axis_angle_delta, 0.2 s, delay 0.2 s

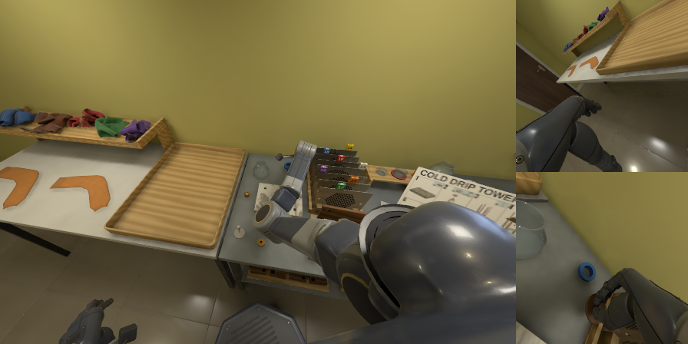R 569 -492 72, -9 -17 -98, 88 -48 0, 6, tips 15 32 124, 23 47 123, 7 58 125, -10 43 56, -22 42 51. L 297 296 79, 12 4 -99, -95 -28 -13, 96, tips 15 12 123, 21 -106 124, 4 -106 125, -13 -107 122, -28 -104 102. Base. Head -26 46. Camera 105 -36 686, 63 -30 -72, -44 -90 0

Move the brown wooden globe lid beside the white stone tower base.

right position: 0.1 0.1 0.4; rotation: 0.12 0.34 -0.93 0.3; gripper: 0.0; thumb: -0.1 0.4 -0.1; index: 0.0 0.1 0.1; middle: -0.1 -0.5 -0.2; ring: 0.0 0.0 0.0; little: 0.1 -0.1 0.1
left position: 0.0 0.0 0.0
base: 0.0 0.0 0.0
